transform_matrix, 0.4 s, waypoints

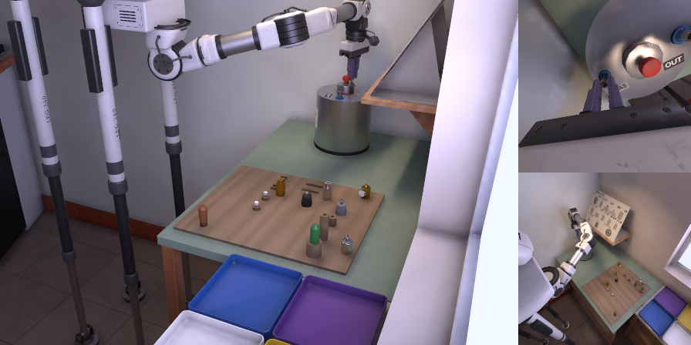R 669 450 231, 0 0 -100, -30 -95 0, 13. Base. Camera 1095 -1257 741, -37 81 -46, 91 41 0
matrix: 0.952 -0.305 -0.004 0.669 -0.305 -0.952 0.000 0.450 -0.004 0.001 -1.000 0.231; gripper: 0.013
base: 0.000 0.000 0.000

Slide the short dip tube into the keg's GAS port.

matrix: 0.952 -0.305 -0.004 0.669 -0.305 -0.952 0.001 0.449 -0.004 0.000 -1.000 0.219; gripper: 0.000
